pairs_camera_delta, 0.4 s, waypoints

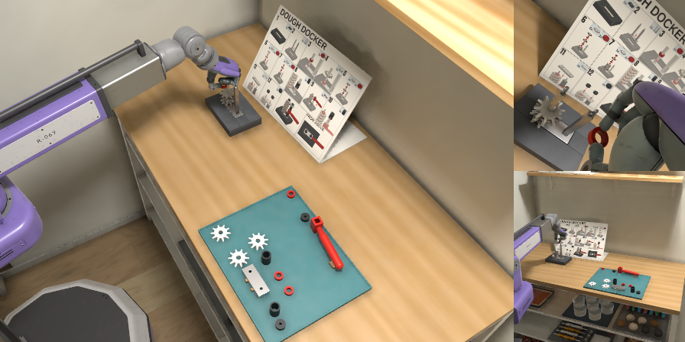R -97 -245 1490, -7 65 76, 86 -34 37, 2, tips 18 31 104, 18 63 105, 7 33 76, -8 29 69, -17 31 61. Base. Camera 1172, 0 -63 -78

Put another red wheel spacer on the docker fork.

position x=+6 y=-42 z=+36 rotation rx=+0.3 ry=+0.0 rz=+0.0 grip=-2 thumb thumb_x=+0 thumb_y=+2 thumb_z=-1 index index_x=+1 index_y=-2 index_z=-1 middle middle_x=+0 middle_y=+0 middle_z=+0 ring ring_x=+0 ring_y=+0 ring_z=-1 little little_x=+0 little_y=+0 little_z=+1
